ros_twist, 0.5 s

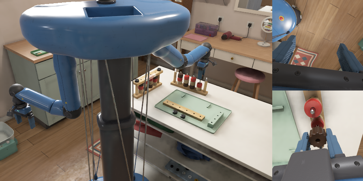R 400 -731 937, 0 0 -100, 64 -77 0, 39. L 220 471 864, 0 0 -100, 64 77 0, 94. Base. Camera -1007 152 1768, 82 -23 -52, -26 -97 2

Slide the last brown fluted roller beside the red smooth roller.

right_twist: {linear: {x: 0.000, y: 0.000, z: -0.025}, angular: {x: 0.00, y: 0.00, z: 0.00}}
right_gripper: {position: 0.000}
left_twist: {linear: {x: 0.000, y: 0.000, z: 0.000}, angular: {x: 0.00, y: 0.00, z: 0.00}}
left_gripper: {position: 0.094}
cmd_vel: {linear: {x: 0.000, y: 0.000}, angular: {z: 0.000}}
